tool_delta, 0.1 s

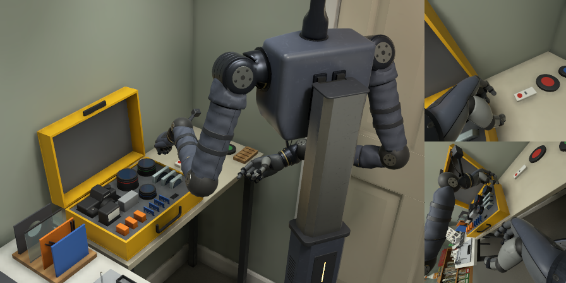R 149 1131 1602, -61 9 -79, -67 47 57, 35, tips 15 12 124, 15 81 125, 7 44 74, -10 41 66, -21 39 59. L -113 1179 1807, 20 95 25, 81 -1 -58, 31, tips 15 -15 124, 15 -79 125, 6 -43 74, -10 -40 66, -22 -39 60. Base. Camera 1290, 1 53 85, 100 -3 0

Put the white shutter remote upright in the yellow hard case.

Rt500500500i500500500m500500500r500500500l500500500 L529484541501516500499t500500500i500500500m500500499r500500500l500500500 B500500500
